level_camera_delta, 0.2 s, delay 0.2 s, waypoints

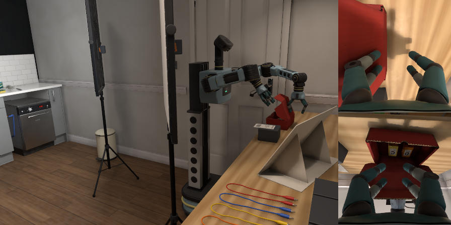R 692 409 1757, 52 79 -32, 50 2 87, 35, tips 19 -26 131, 19 25 131, -19 25 131, -19 -26 131. L 844 457 1684, 0 100 0, 83 0 -55, 57, tips 18 37 131, 19 -36 131, -19 -37 131, -19 37 131. Base. Camera 1392, -1 25 97, 100 4 0

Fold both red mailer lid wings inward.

R480500460490484493501t500500500i500500500m500500500r500500500 L500499499500499500503t500500499i500498500m500500500r500500499 B500500500
